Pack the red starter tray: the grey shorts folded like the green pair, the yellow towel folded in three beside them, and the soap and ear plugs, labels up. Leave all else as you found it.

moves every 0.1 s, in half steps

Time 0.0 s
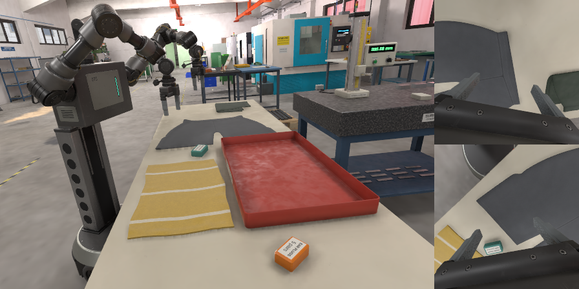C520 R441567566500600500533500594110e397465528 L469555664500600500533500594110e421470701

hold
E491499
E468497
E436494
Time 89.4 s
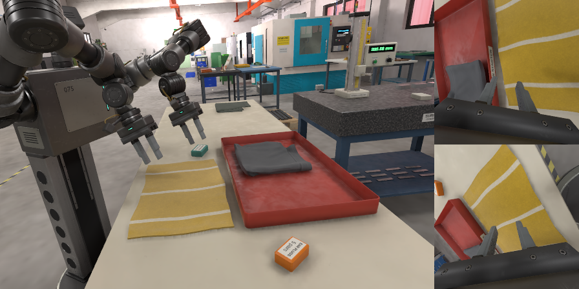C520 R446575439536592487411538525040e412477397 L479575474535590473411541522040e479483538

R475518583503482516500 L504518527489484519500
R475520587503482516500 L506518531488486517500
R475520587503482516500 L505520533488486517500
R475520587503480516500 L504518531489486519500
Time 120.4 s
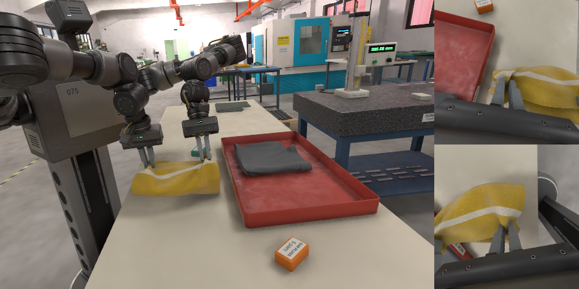C520 R444579435502598518400504491009e414492371 L487578438511585448401505488010e515500520

hold
hold
hold
hold
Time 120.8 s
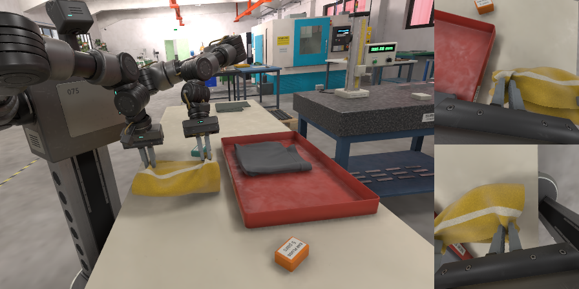C520 R444579435502598518400504491009e414492371 L487578438511585448401505488010e515500520

hold
hold
hold
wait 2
R504464489 L506464491500498497500
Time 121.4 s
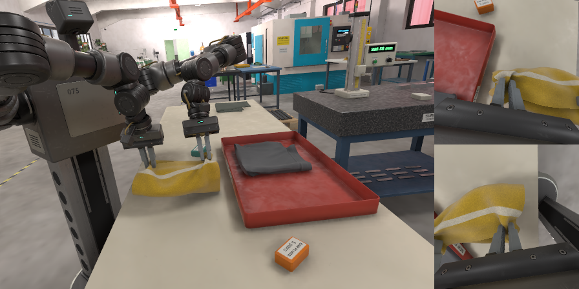C520 R444579435502598518400504491009e414492371 L487578438511585448401505488010e515500520

R513428480 L514428482499498496500
R525412473502500499500 L526410475501498494500
R536420475503500498500e470452500 L540420477501496494500
R560438480505502496500e484464509 L563438480501496494500
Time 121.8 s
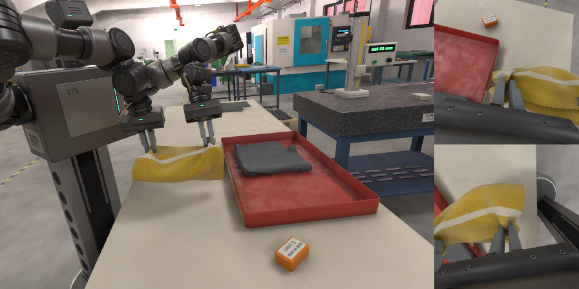C520 R449563430503598519400505492009e408483370 L492562434514585449401508486010e512490521

R578456486505502496500 L579458485499496496500
R588478491503500498500 L590476489499496496500
R585490493 L588490494e502504516
R555498496 L556498498499498496500e502502509
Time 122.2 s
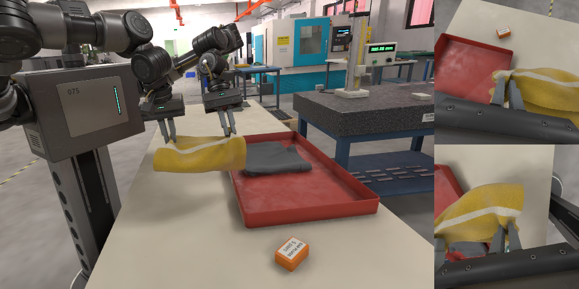C520 R466557428505598522401507492009e412480376 L509556431517584449402510484010e512490525

L522498499
hold
hold
L499498498502500499500
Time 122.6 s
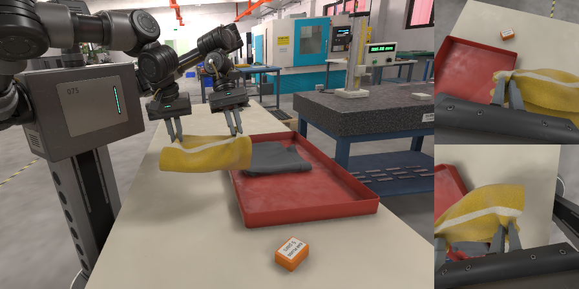C520 R468557427505598521401507492009e413480378 L511556431518584449402511484010e512490526

R498502501 L499500498 B501500501
R496502501500502500500 L496500498 B501500504
R492500499 L493500498 B502500507
R489500498 L490500497500502500500 B504500510
